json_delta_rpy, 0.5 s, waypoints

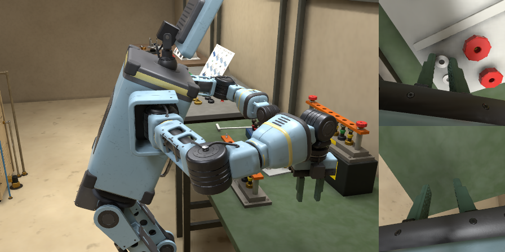R 436 -487 180, 0 1 -100, 100 -6 0, 38. L 495 52 22, 0 1 -100, 91 -40 -1, 22. Base. Camera -1 -1346 731, 12 93 -36, 99 -13 0

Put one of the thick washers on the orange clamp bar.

{"right": {"position": {"x": -0.1, "y": 0.0, "z": 0.2}, "rotation": {"roll": 0.1, "pitch": 0.0, "yaw": 0.0}}, "left": {"position": {"x": -113.7, "y": 40.4, "z": 134.6}, "rotation": {"roll": 0.0, "pitch": -0.2, "yaw": 24.2}, "grip": 0.00}}
